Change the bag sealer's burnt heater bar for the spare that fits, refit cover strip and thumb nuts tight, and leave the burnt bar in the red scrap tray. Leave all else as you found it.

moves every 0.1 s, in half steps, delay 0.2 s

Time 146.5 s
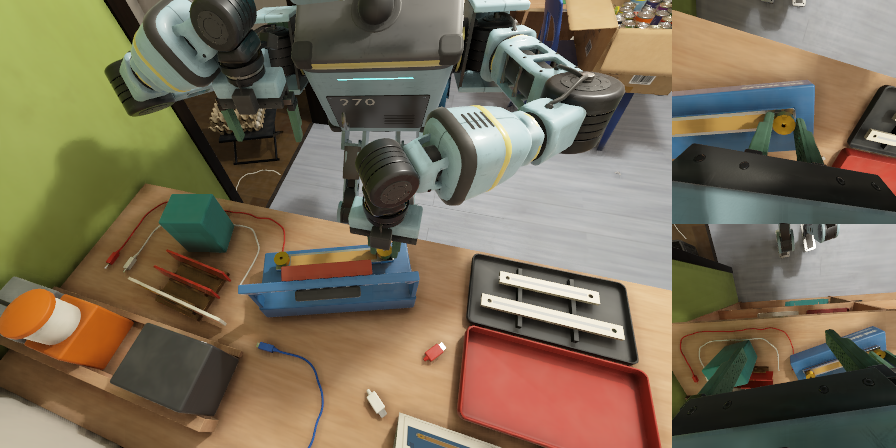C555 R456603371499600500599501485110e392584396 L508637322500600499599500485029e579587350

L498502501501432502500
L498502501501432502500
L500502500500432500500
L500502500500432500500
L498502501500432500500e500490503
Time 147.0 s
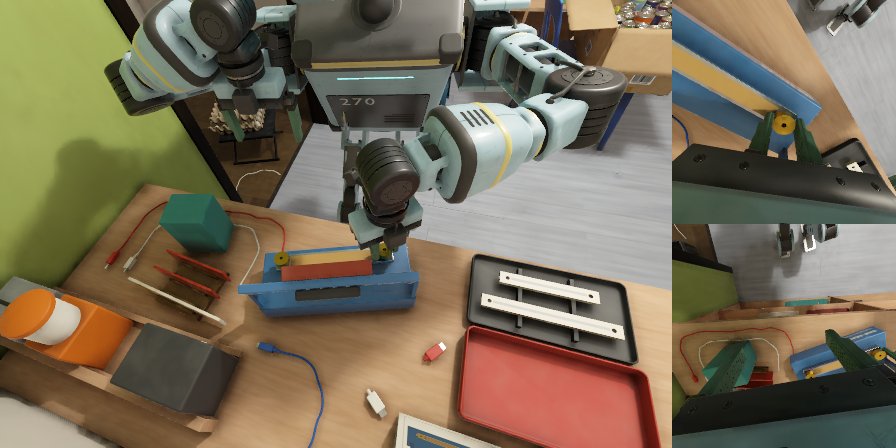C555 R456603371499600500599501485110e392584396 L508637323500600499588500548029e579585350

L498502501500432500500
L498502501500432500500
L500502503500432500500
L501502502500432500500
L501502502500434500500
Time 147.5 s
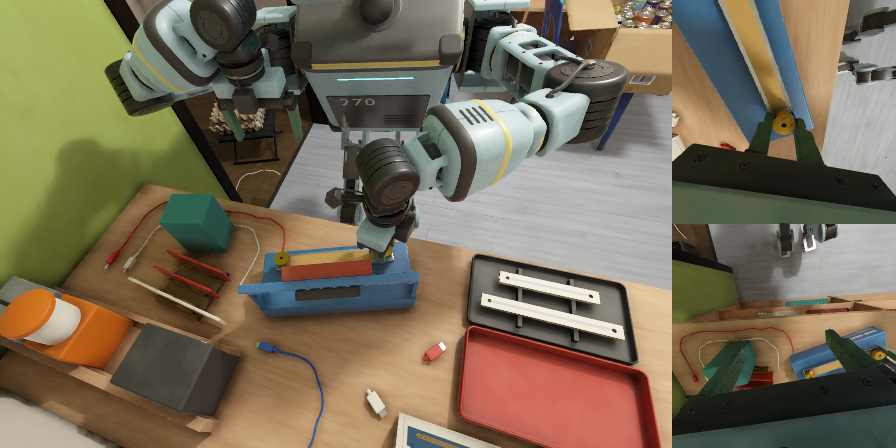C555 R456603371499600500599501485110e392584396 L508637323500600500534500594029e579583351

L501502502500446500500e498492501
L501502502500462500500
L501502502500480500500
hold
hold
